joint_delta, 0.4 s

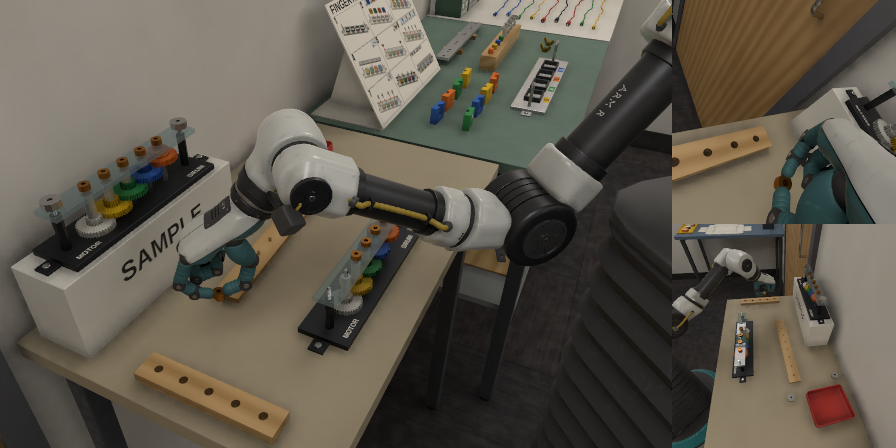R joints 31 2 87 -1 -79 4, 597 -251 103, 1 0 -100, 100 -8 1, 4, tips 18 33 106, 19 59 108, 6 45 62, -10 42 56, -22 42 51. Torso joints 371. Base. Camera 605 302 608, -23 -77 -59, -96 28 0

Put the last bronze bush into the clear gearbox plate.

R369544702543424515496t500502498i500495497m500499501r499500500l501499501 B500500500
